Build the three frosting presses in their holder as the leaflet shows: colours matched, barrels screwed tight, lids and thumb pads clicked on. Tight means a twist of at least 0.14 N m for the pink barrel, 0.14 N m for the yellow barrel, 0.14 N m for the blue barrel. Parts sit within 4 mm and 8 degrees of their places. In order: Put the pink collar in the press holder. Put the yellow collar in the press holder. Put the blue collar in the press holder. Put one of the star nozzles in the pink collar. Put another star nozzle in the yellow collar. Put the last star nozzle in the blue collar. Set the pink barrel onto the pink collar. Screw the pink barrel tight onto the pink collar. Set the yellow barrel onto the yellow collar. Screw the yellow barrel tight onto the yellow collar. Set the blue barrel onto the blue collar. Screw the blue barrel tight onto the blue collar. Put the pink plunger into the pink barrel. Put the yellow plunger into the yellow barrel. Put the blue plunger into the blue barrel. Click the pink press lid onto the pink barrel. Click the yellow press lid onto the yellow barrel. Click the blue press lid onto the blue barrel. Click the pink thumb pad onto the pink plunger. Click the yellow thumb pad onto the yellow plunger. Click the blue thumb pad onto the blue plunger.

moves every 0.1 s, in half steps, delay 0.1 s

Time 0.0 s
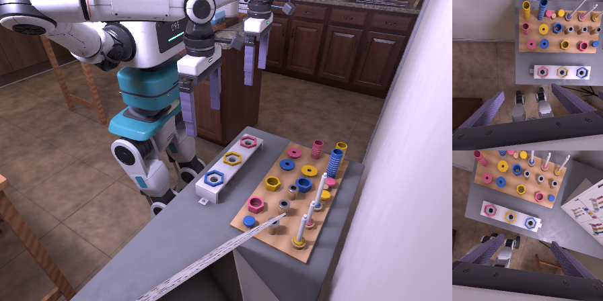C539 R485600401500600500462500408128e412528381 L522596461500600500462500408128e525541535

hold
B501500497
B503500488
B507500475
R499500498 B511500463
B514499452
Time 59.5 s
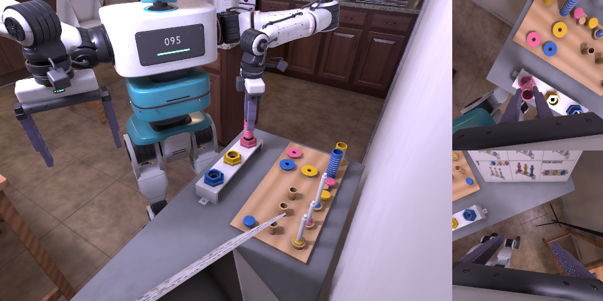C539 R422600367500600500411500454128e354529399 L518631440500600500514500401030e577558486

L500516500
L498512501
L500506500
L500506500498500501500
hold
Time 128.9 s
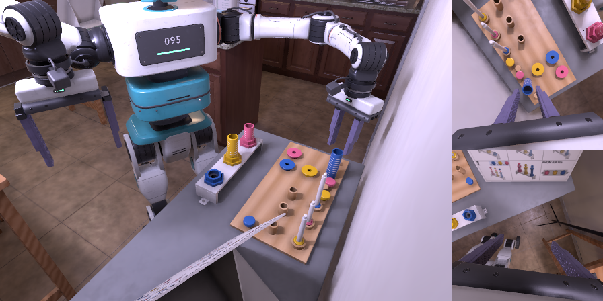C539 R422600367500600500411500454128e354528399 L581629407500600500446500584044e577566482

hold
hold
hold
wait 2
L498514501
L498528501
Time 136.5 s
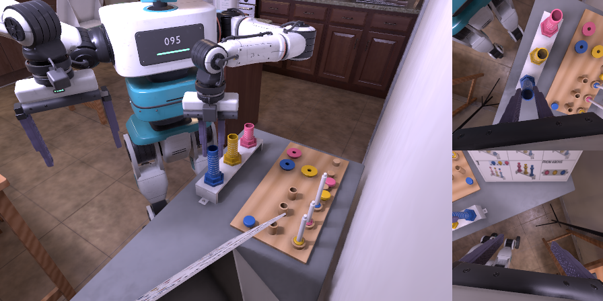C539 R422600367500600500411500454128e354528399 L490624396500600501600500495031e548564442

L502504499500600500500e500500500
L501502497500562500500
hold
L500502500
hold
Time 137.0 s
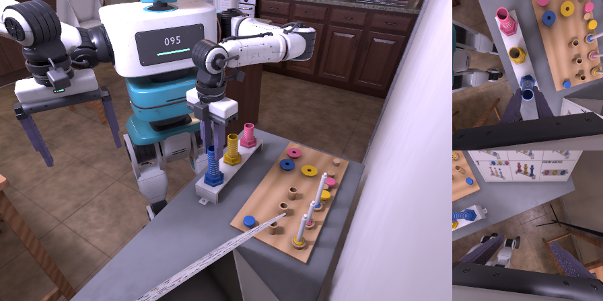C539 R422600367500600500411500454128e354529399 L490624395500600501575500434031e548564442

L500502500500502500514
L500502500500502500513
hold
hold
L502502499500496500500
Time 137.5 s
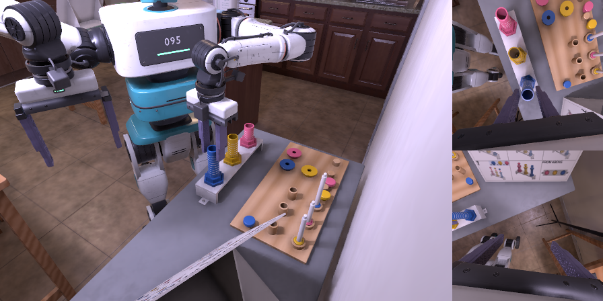C539 R422600367500600500411500454128e354529399 L490625396500600500574500433044e548565442

L500508500500484500500
L499514498500466500500
L499510498500434500500
L500504500500408500500
L500500500500396500500e500496500
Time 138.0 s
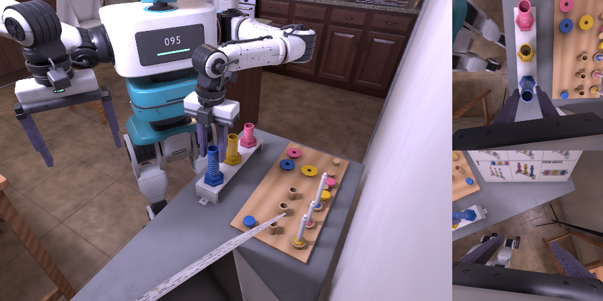C539 R422600367500600500411500454128e354528399 L490627395500600501594500465044e548566442

L500500500500394500500
L500498500500394500500
L500500500500394500500e501492502
L500500500500394500500
L500500500500394500500
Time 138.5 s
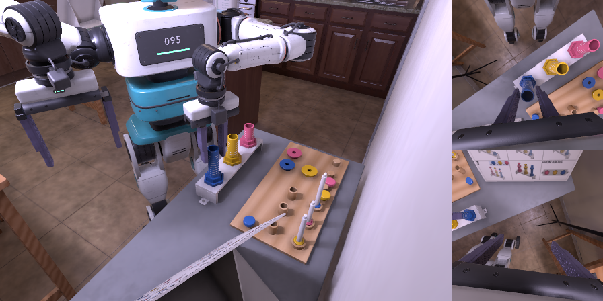C539 R422600367500600500411500454128e354528399 L490627395500600500580500561044e548565443

L500500500500394500500e501492502
L500500500500394500500
L500500500500394500500
L500500500500394500500e501492502
L500500500500394500500
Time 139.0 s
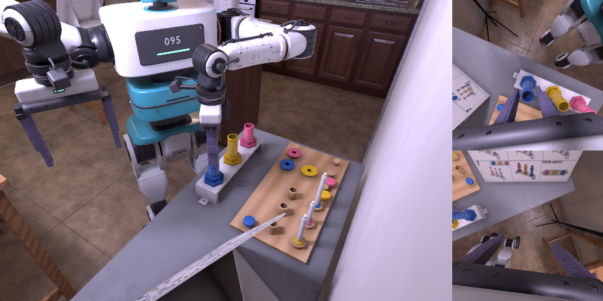C539 R422600367500600500411500454128e354528399 L490627395500600500491500600044e548563443

L498500501501394502500
L498500501501394502500e501494502
L500500500500394500500
L502500499500394500500
L500500500500396500500e498488501
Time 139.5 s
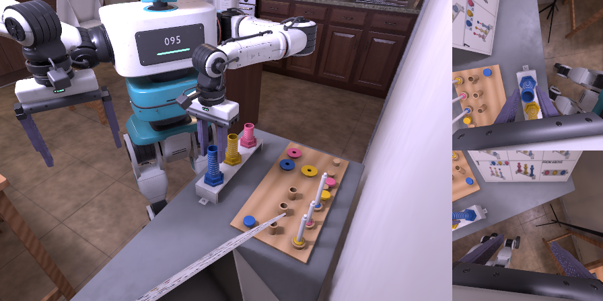C539 R422600367500600500411500454128e354528399 L490627395500600500416500554044e548561443

L500500500501394502500
L500500500501394502500
L502500499500394500500e498488501
L500500500500394500500
L498500501500394500500
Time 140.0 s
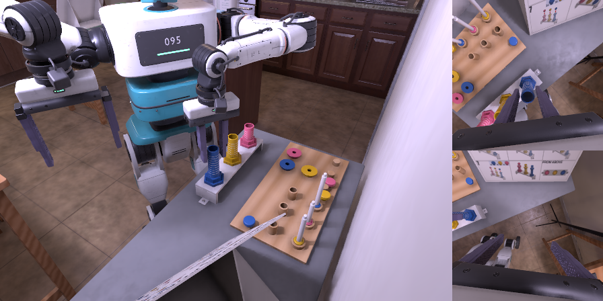C539 R422600367500600500411500454128e354529399 L490627395501600500414500449044e548558443

L498500501501394502500e498488501
L500500500501394502500
L502500499500394500500
L500500500500394500500
L500500500500402500500e499486503
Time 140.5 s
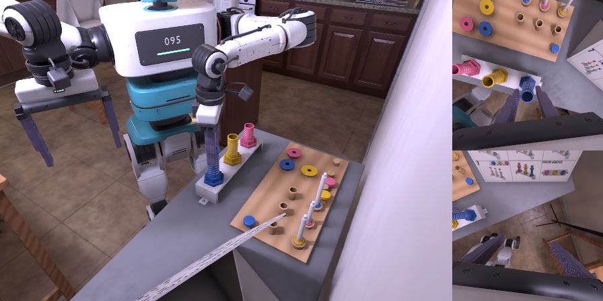C539 R422600367500600500411500454128e354528399 L490627395500600500497500400044e547556443

L500500500500440500500
L500498500500480500500
hold
L500500500498500501460
L500500500500500500460
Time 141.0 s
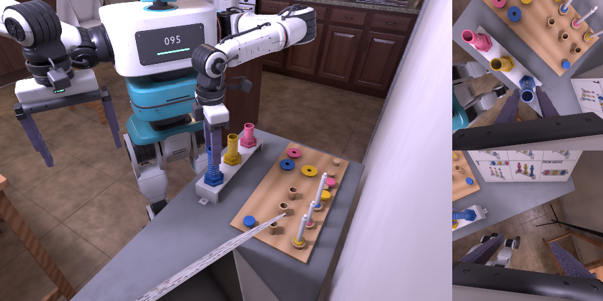C539 R422600367500600500411500454128e354528399 L490627395500600500533500406044e547554444

L500500500500500500460
hold
L500500500500500500466
hold
L500502500500504500500
L500502500500516500500
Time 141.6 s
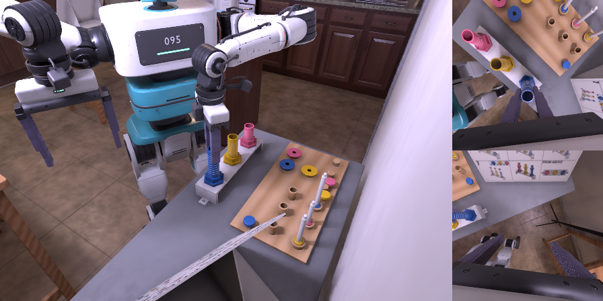C539 R422600367500600500411500454128e354528399 L490627395500600500534500406031e547554444

L500504500500536500500
L500504500500566500500
L502504499500592500500
L502504499500604500500e503508501
L502504499500606500500
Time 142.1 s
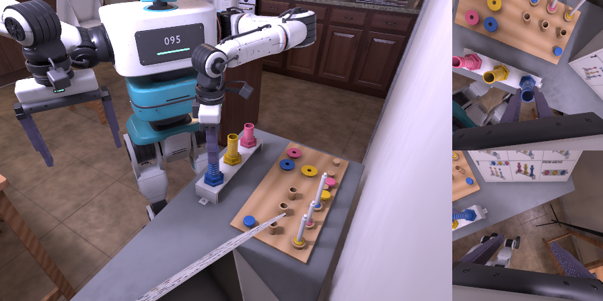C539 R422600367500600500411500454128e354528399 L490627395500600500487500401031e548556443

L502504499499608498500
L502504499499608498500
L502504499500608500500e503506501
L501504497500606500500
L501504497499606498500
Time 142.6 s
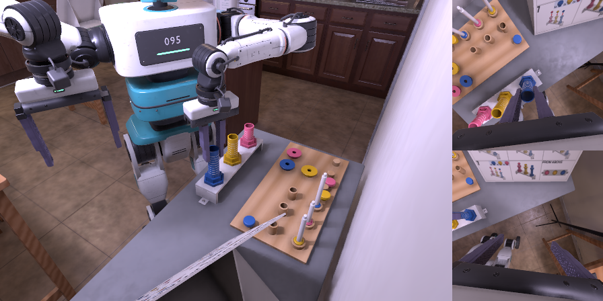C539 R422600367500600500411500454128e354528399 L490627396500600500414500449031e548559443

L499504498499608498500
L501502497498608501500
L501502497498608501500e503508501
L499502498497608499500
L499502498497606499500
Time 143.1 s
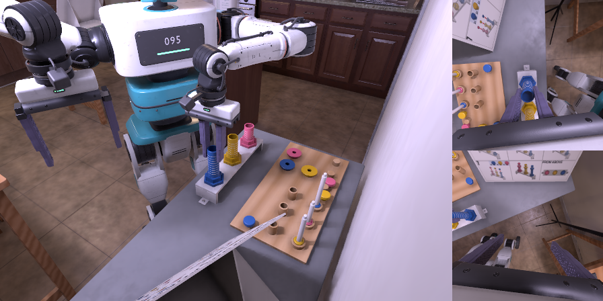C539 R422600367500600500411500454128e354528399 L490627395500600501411499546031e548561443

L499502498498606501500e499506498
L501502497500606500500
L499502498498606501500
L500502500498606501500e504504502
L500502500498606501500
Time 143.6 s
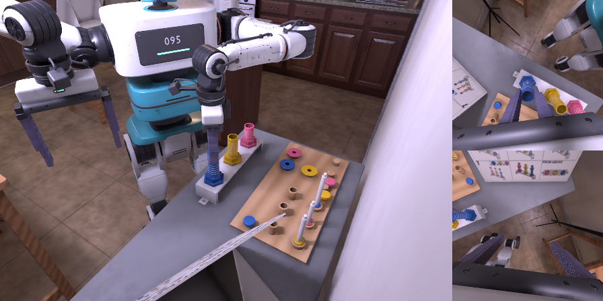C539 R422600367500600500411500454128e354528399 L490627395500600501502499600031e548564443

L499502498498606501500
L499502498498608501500
L499502498498608501500e500500500
L500502500498606501500
L500502500498606501500
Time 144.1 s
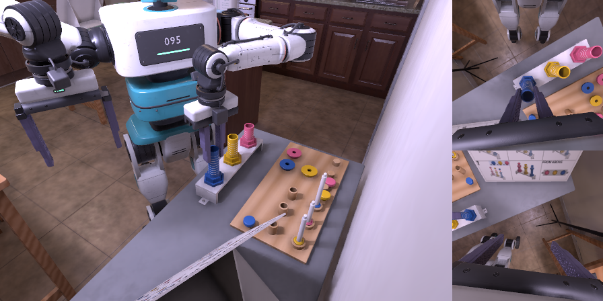C539 R422600367500600500411500454128e354528399 L490627395500600501580500560031e548564443

L500502500500606500500
L499502498500606500500
L500500500500606500500e500500500
L500500500498600501500
L502500499498562501500
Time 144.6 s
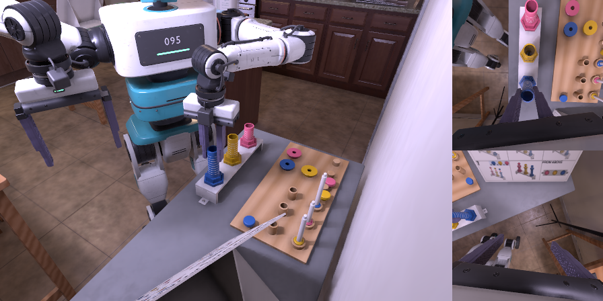C539 R422600367500600500411500454128e354528399 L490627395500600501589500455031e548566442

L502500499500522500500
hold
hold
L500500500499498498515
L500500500499500498513
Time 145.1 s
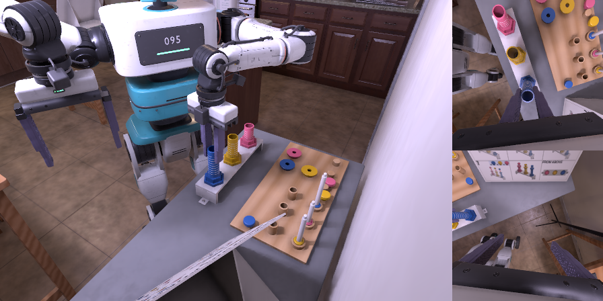C539 R422600367500600500411500454128e354528399 L490627395500600500573500432031e548566442

L500500500500500500500
hold
hold
hold
L500500500500492500500
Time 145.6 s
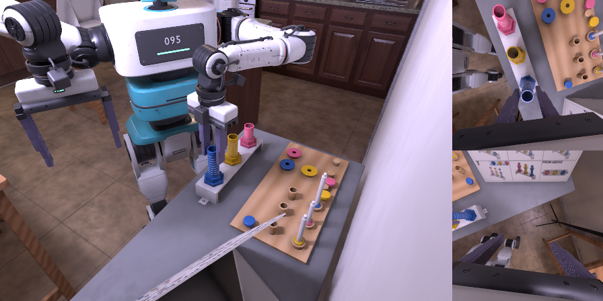C539 R422600367500600500411500454128e354528399 L490627395500600500574500432044e548566442

L500500500500454500500
L500500500500414500500e501492502
L500500500500396500500
L500500500500392500500
L500500500500390500500
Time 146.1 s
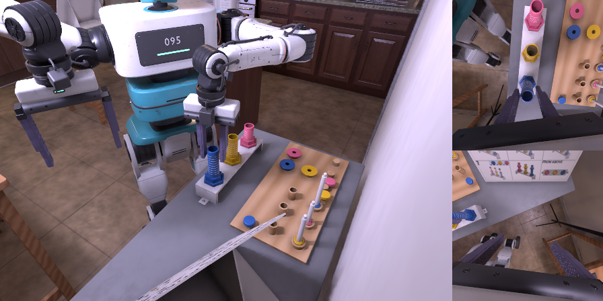C539 R422600367500600500411500454128e354529399 L490627395500600500595500470044e548565443

L500500500500390500500e500494500
L500500500500390500500
L500500500500390500500
L500502500501392502500e501492502
L500500500501392502500
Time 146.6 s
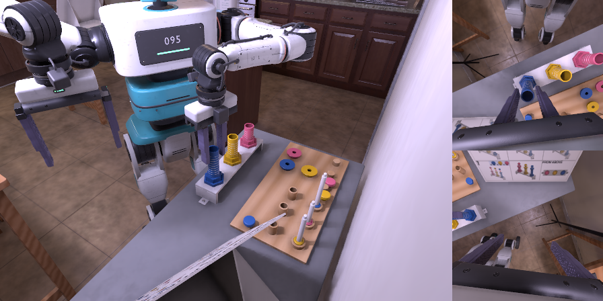C539 R422600367500600500411500454128e354528399 L490627395500600500567500575044e548565443

L500500500500390500500
L500500500500390500500
L500500500500392500500e497490499
L500500500500392500500
L500500500501390502500
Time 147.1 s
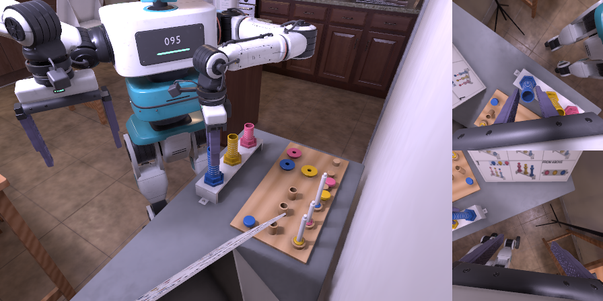C539 R422600367500600500411500454128e354528399 L490627395500600500480500598044e549563443

L500500500501390502500e497488499
L500500500500390500500
L500498500500392500500
L500500500501392502500
L499500498501390502500e497492499
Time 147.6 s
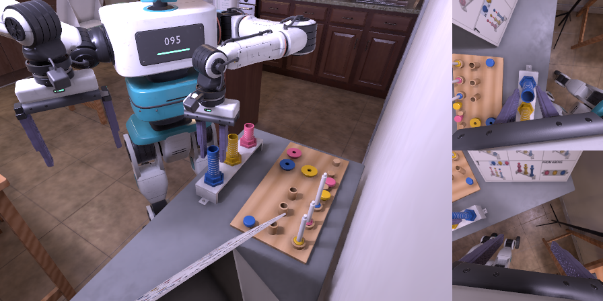C539 R422600367500600500411500454128e354528399 L490627395500600499403500523044e548560443

L500500500500390500500
L500500500500392500500
L500500500501392502500e498488501
L500500500501390502500
L500500500500390500500
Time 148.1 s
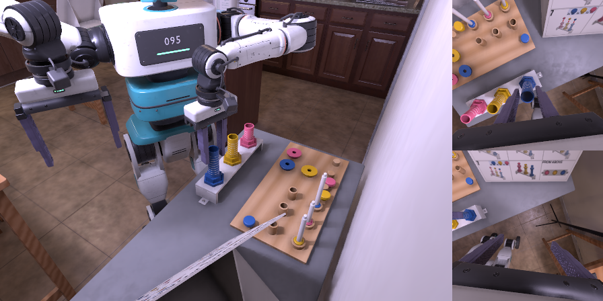C539 R422600367500600500411500454128e354528399 L490627395500600500431500428044e548558443

L500500500500392500500
L500500500500392500500e497482502
L500500500500398500500
L498500501500436500500
hold
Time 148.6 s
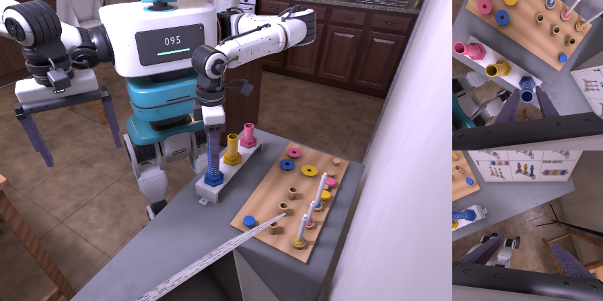C539 R422600367500600500411500454128e354528399 L490627395501600500525500403044e547554444

hold
L502500499498500501460
L502500499500500500460
L500500500500500500460
hold
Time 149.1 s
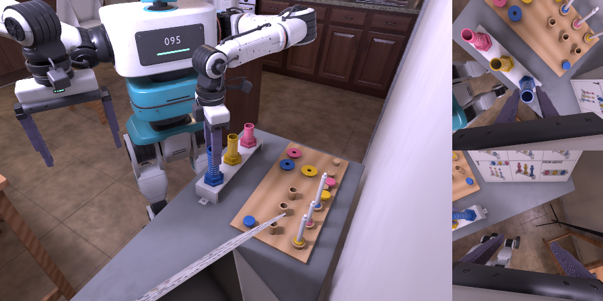C539 R422600367500600500411500454128e354528399 L490627395500600500535500406044e547554444

L500500500500500500460
hold
L500500500500504500500
L500502500500516500500
L500502500500536500500
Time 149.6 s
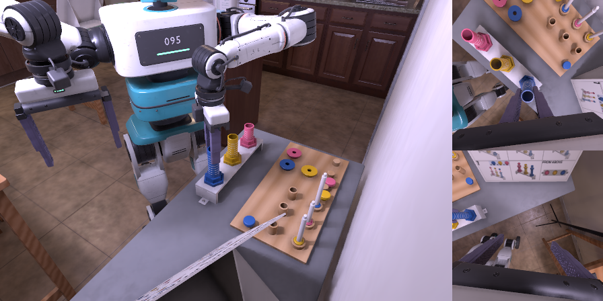C539 R422600367500600500411500454128e354528399 L490627395500600500534500406031e547554444

L500502500500566500500
L502502499500592500500
L502502499500604500500e503506501
L502502499500606500500
L500502500499606498500
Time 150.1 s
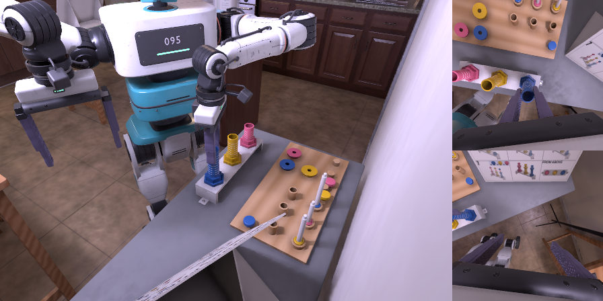C539 R422600367500600500411500454128e354528399 L490627395500600500468500405031e548557444

L500502500499606498500
L502502499500606500500e503506501
L501502497500606500500
L499502498499606498500
L499502498499606498500
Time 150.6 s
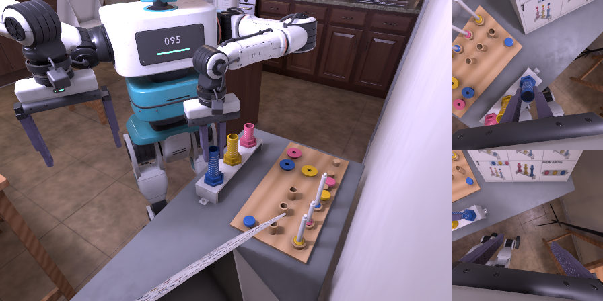C539 R422600367500600500411500454128e354528399 L490627395499600500403500477031e548559443

L502502499498608501500
L502502499498608501500e504504502
L499502498497606499500
L499502498499606498500
L499500498499606498500
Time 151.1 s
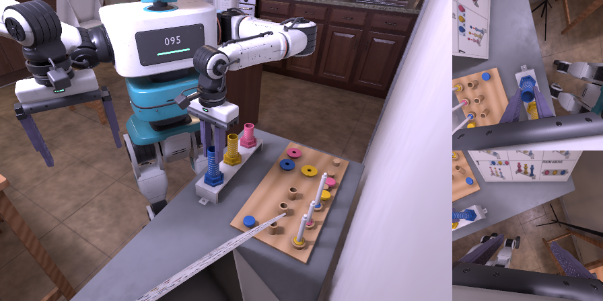C539 R422600367500600500411500454128e354529399 L490627396499600500422499563031e549562443

L502500499498606501500e504504502
L500500500498606501500
L499500498497606499500
L499500498499608498500
L499500498500606500500e500500500
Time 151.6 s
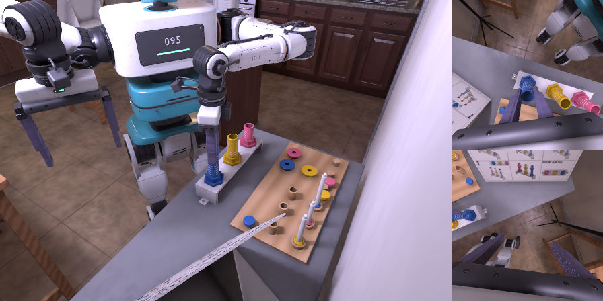C539 R422600367500600500411500454128e354528399 L490627396499600500511500599031e548564443

L502500499498606501500
L500500500498606501500
L500500500498606501500
L499500498499606498500e500500500
L499500498499606498500
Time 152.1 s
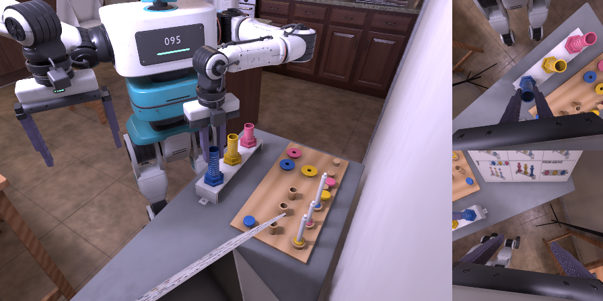C539 R422600367500600500411500454128e354528399 L490628396500600501594500534031e548566443

L501500497500608500500
L502500499498608501500
L502500499498598501500e505498504
L500500500498560501500
L499500498500522500500
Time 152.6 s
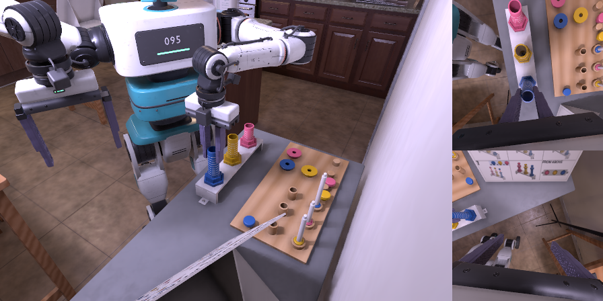C539 R422600367500600500411500454128e354529399 L490628396500600500585500447031e548566443

hold
hold
L500500500497500499514
hold
hold
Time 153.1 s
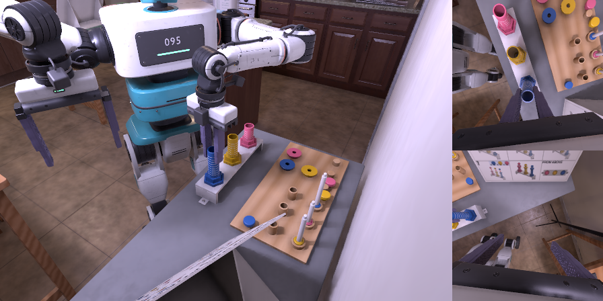C539 R422600367500600500411500454128e354529399 L490628396500600500574500433031e548566442

hold
hold
hold
L500500500500492500500
L500500500500454500500
